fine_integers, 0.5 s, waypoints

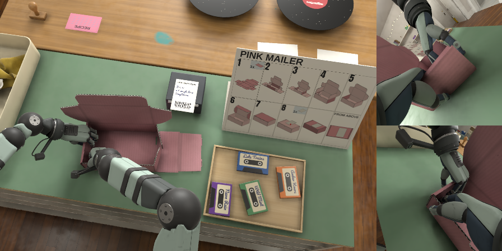R 516 24 34, -34 25 -91, 92 27 -27, 32, tips 31 45 100, 22 90 104, 3 90 105, -14 84 104. L 606 55 17, 2 -23 -97, -5 97 -23, 5, tips 13 -27 104, 18 -44 105, 3 -45 105, -11 -46 102. Base. Camera 224 -263 1100, 38 0 -92, 1 -100 1
51567,2433,3412,-16763,-21252,216,3221,3125,4497,9959,2248,8967,10411,305,8988,10521,-1375,8431,10386,60630,5462,1720,-750,31095,-3629,507,1270,-2665,10429,1831,-4356,10475,300,-4507,10455,-1077,-4605,10244,0,0,0

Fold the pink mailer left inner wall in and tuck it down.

51368,2403,2911,-16654,-21063,398,1748,2941,5005,9690,2567,8951,10434,350,8951,10531,-1596,7795,10449,60740,5416,656,-813,31160,-3617,0,1178,-3880,10071,1733,-3908,10275,399,-4259,10354,-1018,-4195,10082,28,-19,-2
